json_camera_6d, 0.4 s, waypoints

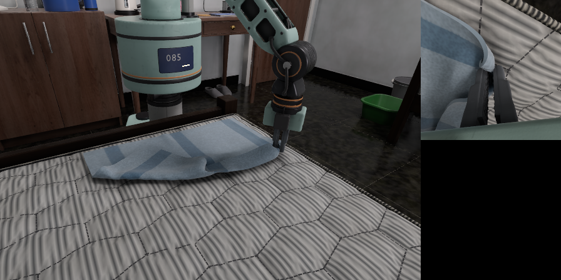R 170 35 650, -2 86 50, 92 22 -33, 7. Camera 914, 2 -87 -50
{"arm": {"position": [0.170, 0.035, 0.650], "rotation": [0.400, -0.452, 0.797, 0.916, 0.220, -0.335], "gripper": 0.007}}

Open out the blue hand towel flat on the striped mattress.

{"arm": {"position": [0.171, 0.043, 0.654], "rotation": [0.400, -0.449, 0.799, 0.916, 0.217, -0.337], "gripper": 0.008}}
